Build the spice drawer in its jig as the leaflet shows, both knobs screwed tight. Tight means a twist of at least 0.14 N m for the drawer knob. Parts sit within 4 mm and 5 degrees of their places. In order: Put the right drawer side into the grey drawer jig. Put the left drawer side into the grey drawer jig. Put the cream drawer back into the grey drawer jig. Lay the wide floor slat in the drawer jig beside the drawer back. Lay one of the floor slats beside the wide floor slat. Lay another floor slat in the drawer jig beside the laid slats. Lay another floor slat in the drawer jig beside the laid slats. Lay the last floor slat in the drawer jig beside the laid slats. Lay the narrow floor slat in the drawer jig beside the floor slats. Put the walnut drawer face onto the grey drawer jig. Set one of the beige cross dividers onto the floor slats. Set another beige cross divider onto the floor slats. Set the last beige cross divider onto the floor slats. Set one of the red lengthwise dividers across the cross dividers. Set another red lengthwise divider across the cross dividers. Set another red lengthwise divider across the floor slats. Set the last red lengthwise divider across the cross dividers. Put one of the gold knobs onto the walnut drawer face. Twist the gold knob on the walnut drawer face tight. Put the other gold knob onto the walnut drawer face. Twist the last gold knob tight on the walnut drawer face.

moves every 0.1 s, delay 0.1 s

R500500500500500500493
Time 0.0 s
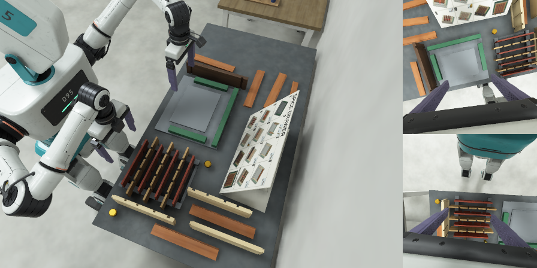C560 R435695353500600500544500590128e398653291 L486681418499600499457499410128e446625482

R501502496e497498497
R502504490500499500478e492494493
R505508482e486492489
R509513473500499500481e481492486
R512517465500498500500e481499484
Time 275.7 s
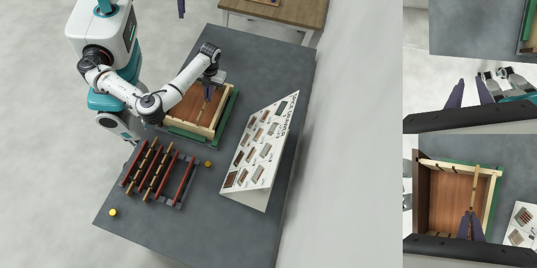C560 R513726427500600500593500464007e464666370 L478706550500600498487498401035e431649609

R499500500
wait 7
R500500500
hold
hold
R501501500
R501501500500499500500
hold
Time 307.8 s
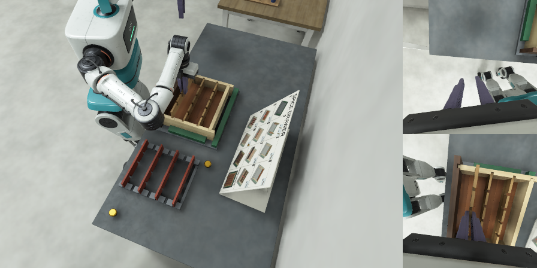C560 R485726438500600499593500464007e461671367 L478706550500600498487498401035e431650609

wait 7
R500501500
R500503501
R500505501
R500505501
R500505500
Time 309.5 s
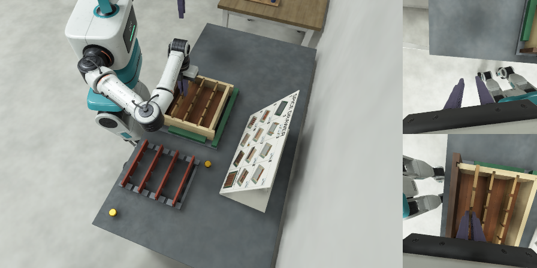C560 R485730438500600499593500464007e461673367 L478706550500600498487498401035e431650609

R499505500
R499505500
R500505500
R500505500
R500506500
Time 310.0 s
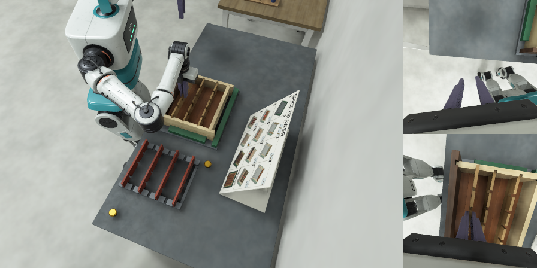C560 R485733438500600499593500464007e461675367 L478706550500600498487498401035e431650609

R500506500
R500505500
R500505500
R500505500
R500505500
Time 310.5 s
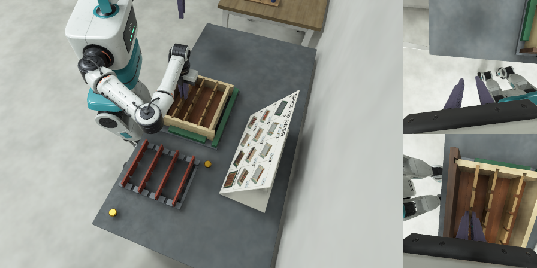C560 R485736438500600499593500464007e461676367 L478706550500600498487498401035e431650609

R500504500
R500503500
R500502500
R500502500
R500502500
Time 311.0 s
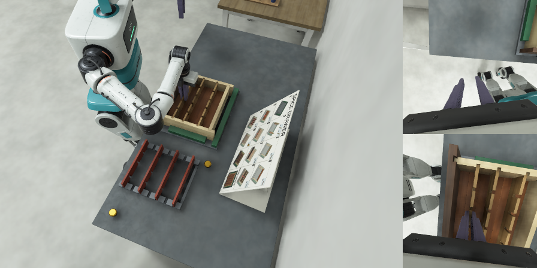C560 R485738438500600499593500464007e461677367 L478706550500600498487498401035e431650609

R500502500
R500502500
hold
R500500500
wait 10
R500500500500500500514
R500500500500500500513
hold
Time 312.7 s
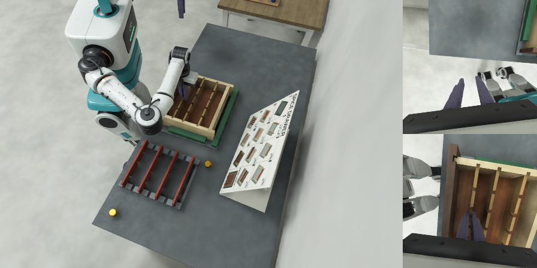C560 R485739438500600500593500464007e461677367 L478706550500600498487498401035e431650609

hold
hold
hold
R499493500
R499483500
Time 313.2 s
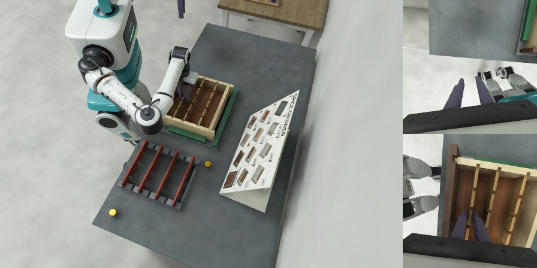C560 R485739438500600500593500464020e461677367 L478706550500600498487498401035e431650609

R500471501
R500465498
R492470485
R482480470
R475491461
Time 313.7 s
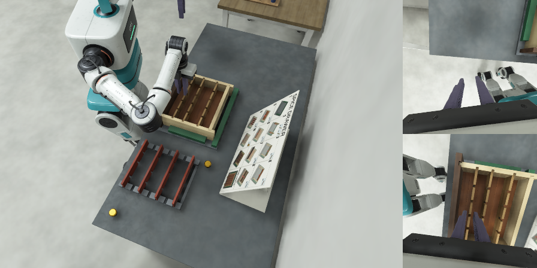C560 R483724434500600500593499464020e459671365 L478706550500600498487498401035e431650609

R473498459
R473501459
R474501458
R474501457
R474500456
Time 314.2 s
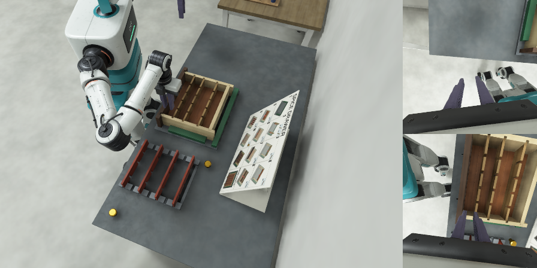C560 R469722411501600500593499464020e435671348 L478706550500600498487498401035e431650609

R474500456
R474501456
R475502456
R474502456
R475501456e442501509
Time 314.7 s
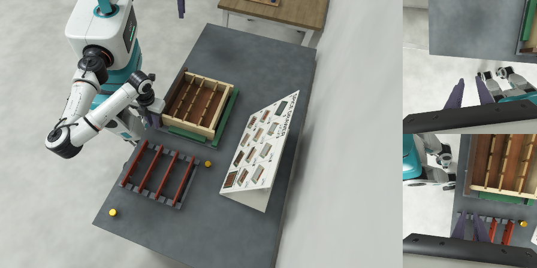C560 R455723387501600500593499464020e399671341 L478706550500600498487498401035e431650609

R476500457
R476500457
R475502458
R476504461
R478507465e471494517
